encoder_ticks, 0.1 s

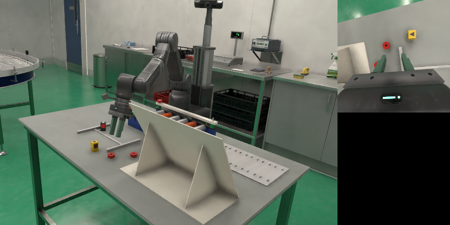R joints -27 58 52 -5 50 34, 758 266 88, 35 10 -93, -6 -99 -12, 43. Torso joints 456. Base. Camera 1420 1218 569, -68 -66 -31, -71 71 6
1741,2704,2636,1989,2617,2436,43,456,0,0,2048

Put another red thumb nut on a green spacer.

1733,2737,2584,1978,2617,2344,43,456,0,0,2048
